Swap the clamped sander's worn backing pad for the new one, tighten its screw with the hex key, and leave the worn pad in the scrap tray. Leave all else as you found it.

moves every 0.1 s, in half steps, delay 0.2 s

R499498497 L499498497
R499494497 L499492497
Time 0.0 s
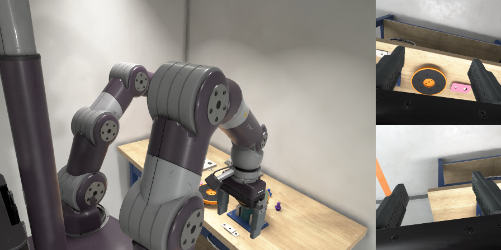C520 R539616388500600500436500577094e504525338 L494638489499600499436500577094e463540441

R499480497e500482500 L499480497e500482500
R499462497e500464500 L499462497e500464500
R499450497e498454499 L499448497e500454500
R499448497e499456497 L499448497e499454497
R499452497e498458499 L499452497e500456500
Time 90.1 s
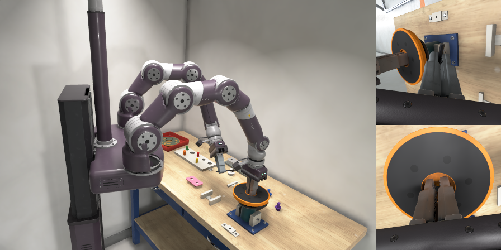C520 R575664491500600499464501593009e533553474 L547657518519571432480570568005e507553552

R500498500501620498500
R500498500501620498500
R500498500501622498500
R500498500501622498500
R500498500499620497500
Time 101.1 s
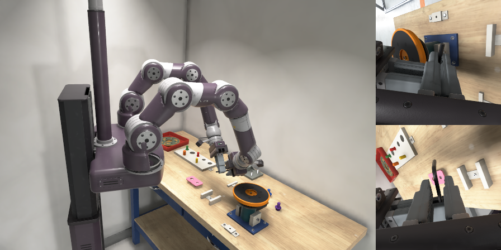C520 R555657524480571567519570431015e533556471 L547657518519571432480570568005e507553552

hold
hold
hold
L498498499500500500519
hold
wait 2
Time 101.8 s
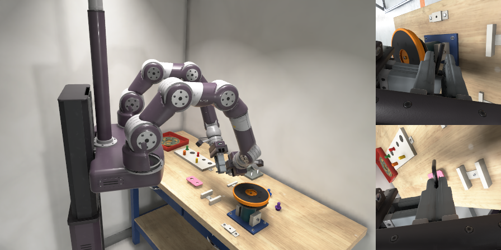C520 R555657524480572567519570431004e532556472 L547657518519571432480570568024e507553552

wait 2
R500492494501500498500 L495492507500500500525
R505480483502498496500 L492480519
R508476475500484485500 L489470526501500498540
R510482476499460465500 L489468528500500500526
R514490477500440446500 L491474522
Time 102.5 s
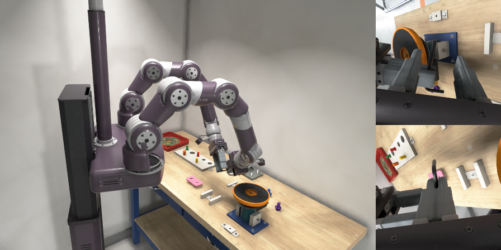C520 R557654521481572566526569432004e532554469 L546654522520571432480570568072e505550554

R517496479500426437500 L495488511
R519496480499420435500 L497496503
R517496479498416436500 L498498499
R517494479497412438500
R517496479496410442500
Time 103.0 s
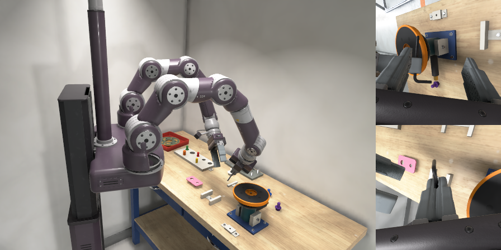C520 R562652515484583554591534474004e529550469 L545651525519571432480571568074e503547556

R519496480496408446500
R519496480495406448500
R517496479494406452500
R517496479492404456500
R517494479491402459500
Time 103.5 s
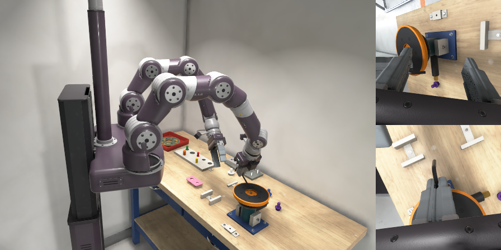C520 R567652509489592538582487555004e528549470 L545651525519571432480571568074e503547556

R517494479489402463500
R517494479488400467500
R517494479489398469500
R517494479487398473500
R519494480486398477500
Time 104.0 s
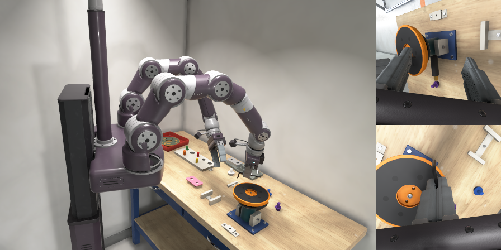C520 R572651504494598521498479598004e527549472 L545651525519571432480571568074e503547556

R517494479483396482500
R517494479482398486500
R514500482485412490500
R510508487490440494500
R505518493493466495500
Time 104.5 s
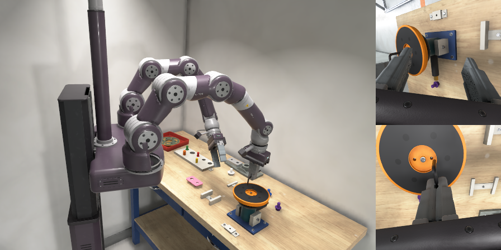C520 R577650499499600503419497558004e527550474 L545651525519571432480571568074e503547556

R501524498
R498520499
R496508498500500500500
R498500499
hold
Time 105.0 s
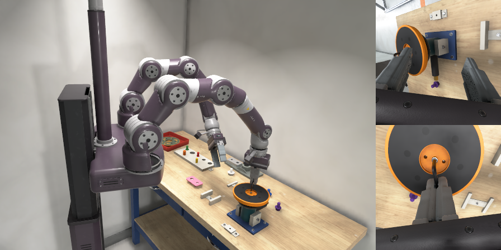C520 R578655498500600500411500545004e529553475 L545651525519571432480571568074e503547556

R498498499
R498500499
R498504499
R500506500502502501500
R500506500
R500506500500500500500
R497504501
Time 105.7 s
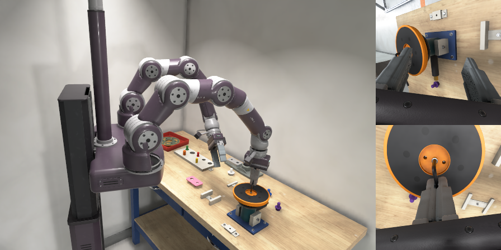C520 R578656498500600500411500546004e529554475 L545651525519571432480571568074e503547556

R497504501
R498504499
R498504499
hold
hold
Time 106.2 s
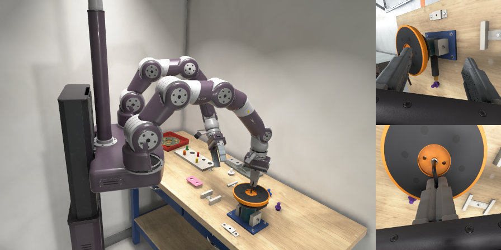C520 R579658498500600500411500545004e530555476 L545651525519571432480571568074e503547556

R498500499500500500510
R499498502500500500509
R505500513
R513502527
R515504532
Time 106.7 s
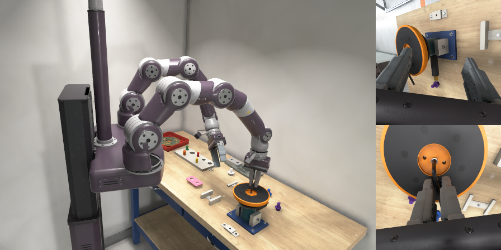C520 R579658499500600500411500545013e530556476 L545651525519571432480571568074e503547556

R514504529
R509502521
R504500512501500498487
hold
hold
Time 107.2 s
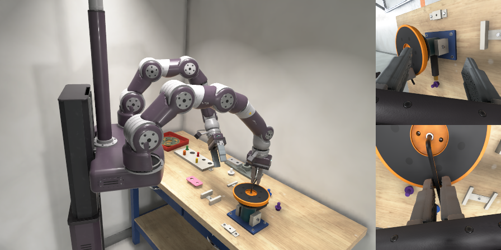C520 R583659506500600500411500545008e532561480 L545651525519571432480571568074e503547556

hold
R501498498502504501500
R510498491500524500500
R521498485500548500500
R529498471500572500500
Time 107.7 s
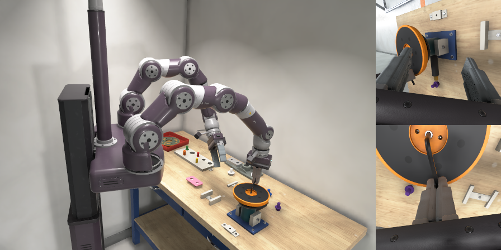C520 R583659505500600500414500552004e533561480 L545651525519571432480571568074e503547556

R534500460499590497500
R529500451497596497500
R520500446496598498500
R509500441496600498500
R499500439497600501500
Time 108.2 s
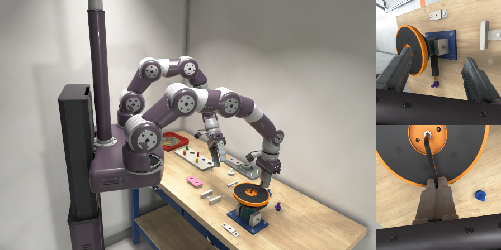C520 R591659495500600502476499597004e537563474 L545651525519571432480571568074e503547556

R486502438497602501500
R476502438497602503500
R464502444496598505500
R457502452498594506500
R449502460498590506500
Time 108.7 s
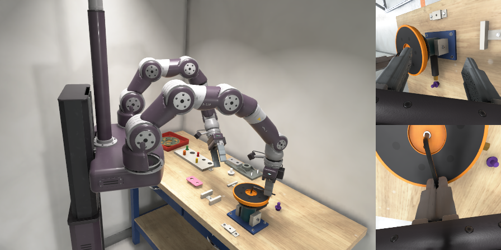C520 R589659481502600501561498579005e535557466 L545651525519571432480571568074e503547556

R444502468498586506500
R442504478500582506500
R441504485501578507500
R441506491501572507500
R442506498500568506500
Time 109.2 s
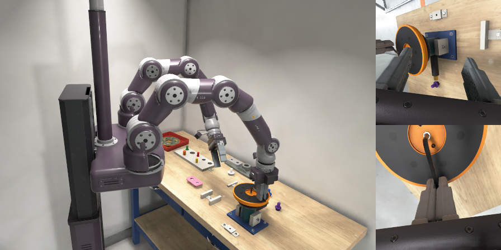C520 R579658475503600500598497518005e530550463 L545651525519571432480571568074e503547556

R443506503500564506500
R445506508501558507500
R448506511501554507500
R453508513501548507500
R463508511503530508500
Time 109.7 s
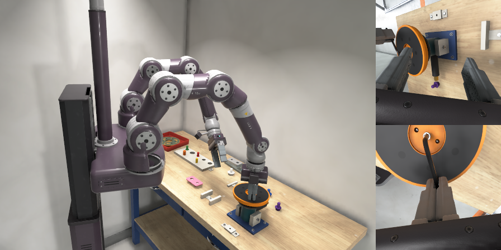C520 R571658475503600499594496467005e525546464 L545651524519571432480570568074e503547556

R471508508
hold
R475508507501506507500
hold
hold
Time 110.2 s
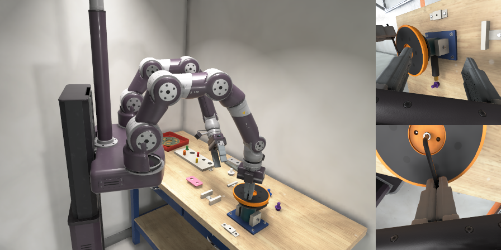C520 R569658476503600499590497457005e525546465 L545651524519571432480570568074e503547556

R484508502502496505500
R492508499502486505500
R500508496502482505500
R505508493501480503500
R504506495497484501500
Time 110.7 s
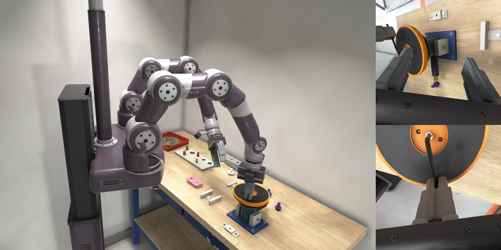C520 R569658476501600501593500463004e526547464 L544650525519571432480571568074e503547556

R502502496
R498494499
R496484500499498502500
R487476510505506504500
R477476525513516505500
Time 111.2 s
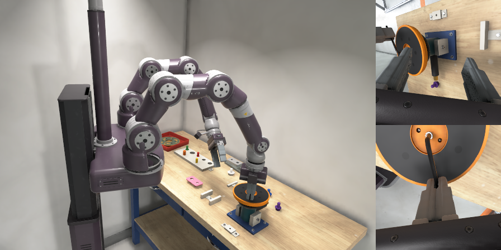C520 R570657476500600500595500470004e526546464 L545651525519571432480571568074e503547556

R462486545523530512500
R452496560529540518500
R449500568533544524500
R448500569533544524500
R446500569532544528500
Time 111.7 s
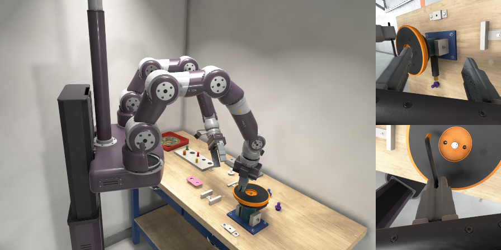C520 R561654488491597522582520446004e524544463 L545651525519571432480571568074e503547556

R447498567530544532500
R446496569531542534500
R449496568531540536500
R449498568527538539500
R453500563524534538500
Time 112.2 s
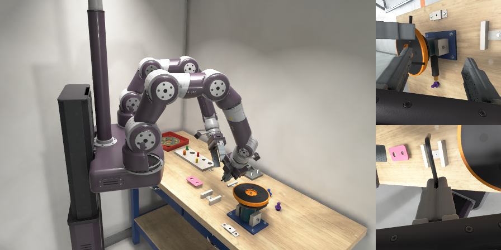C520 R547654506479583552545556430004e524548465 L545651525519571432480571568074e503547556

R462510551517522526500
R473516541510512513500
R485512522
R493504508502502501500
hold
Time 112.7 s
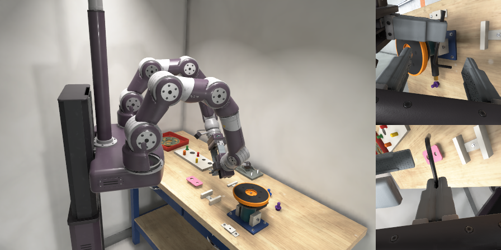C520 R539657519474571566519571432004e525554469 L545651525519571432480571568074e503547556

hold
hold
R498500499
hold
R501500498
hold
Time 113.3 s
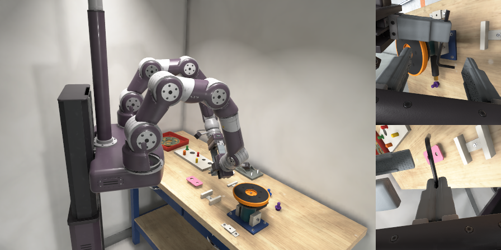C520 R539657519474570566519571432004e525554469 L545651525519571432480571568074e503547556

hold
hold
L502510490500500500468
L506524481500500500460
R498498499 L505528476500500500460
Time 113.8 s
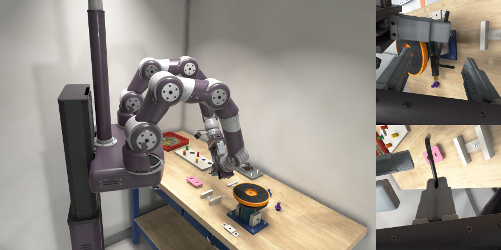C520 R539657519474570566519571432004e525555469 L545651524519571432480571568063e504548555

L505524478500500500486
L504518480
L502514484
L501508492500498500500
hold
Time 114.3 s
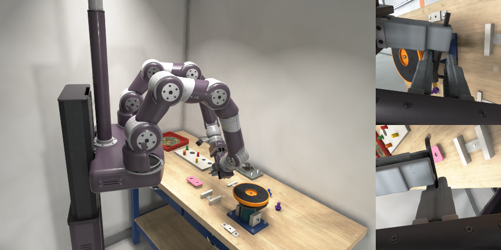C520 R539657519474570566519571432004e525555469 L547658519519571432480571568020e507553552

L498498499
L498498499500500500480
hold
hold
hold
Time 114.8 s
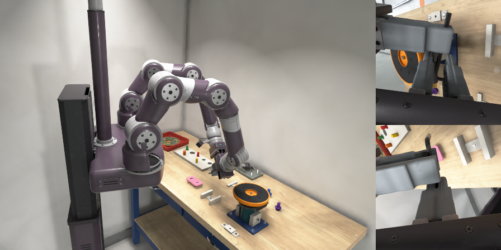C520 R539657519474570566519571432004e525555469 L547658518519571432479571568005e507554552

hold
hold
R498498499500500500520
hold
hold
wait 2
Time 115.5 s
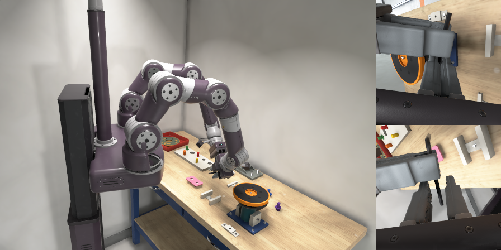C520 R539657519474570566519571432024e525555469 L547658518519571432479570568005e507554552

hold
R501490492
R506476479
R514466467497496497508 L508508507509510493500
R520464461490490487500 L523526522526526483500
R530464458482484480512 L537540537539536479500
R539462458475480472500 L541544543543542479500
R542460455471476471512 L541544543545544479500
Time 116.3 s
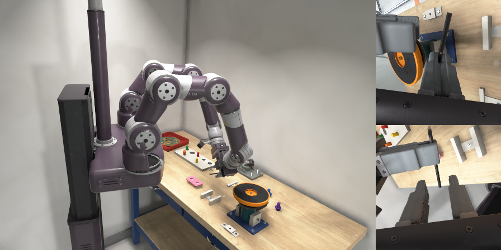C520 R543650511476575562526567430044e523546464 L550662521516577439494563577005e509556551

R540460454470474473500 L539542542544546481500
R541460452468472472513 L541540543543548485500
R543458453467470474500 L541540543541550489500
R543458453467470476512 L541542543540550492500
R543458453465470479500 L541542543539550494500
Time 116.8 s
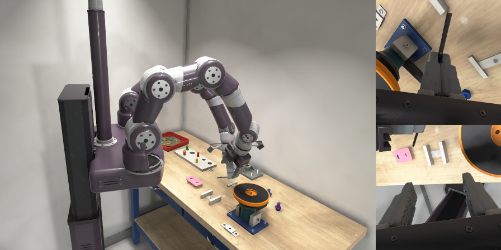C520 R555640499486592536556537426069e518534464 L562674533509594466539529588005e516565547

R543456453464470481513 L539540542538550498500
R543456453464470481500 L537540541536548502500
R532466463471476486500 L528542531528538501500
R514482482 L515548517515522500500
R502494494 L506548507507510499500
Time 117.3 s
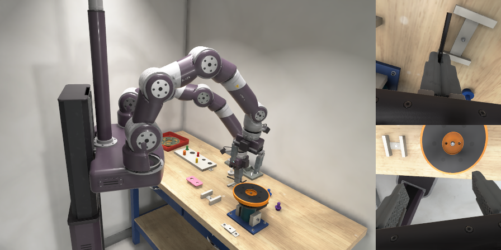C520 R566629486499600504578504438094e515528465 L572686544500600495575503566005e522581543

R498498499 L499542502
L497530501
L497520501
L498510499
hold
